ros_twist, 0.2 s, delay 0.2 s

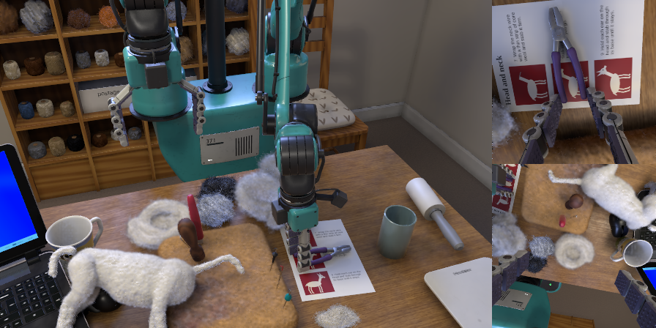R 469 -224 290, 0 0 -100, 0 -100 0, 116. L 574 13 23, 0 9 -100, 100 -1 0, 38. Camera 1139 -282 704, -77 25 -58, 30 95 0

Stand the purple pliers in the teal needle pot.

right_twist: {linear: {x: 0.001, y: -0.002, z: -0.001}, angular: {x: 0.00, y: 0.00, z: 0.00}}
right_gripper: {position: 0.116}
left_twist: {linear: {x: 0.003, y: 0.038, z: 0.174}, angular: {x: -0.46, y: -0.04, z: 0.04}}
left_gripper: {position: 0.028}
